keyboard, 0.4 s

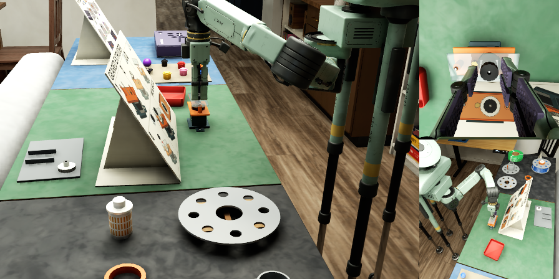R -26 443 1303, 0 100 0, 14 0 -99, 34. Base. Camera 549, 1 41 91, 100 -1 0

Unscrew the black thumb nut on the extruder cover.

> e44
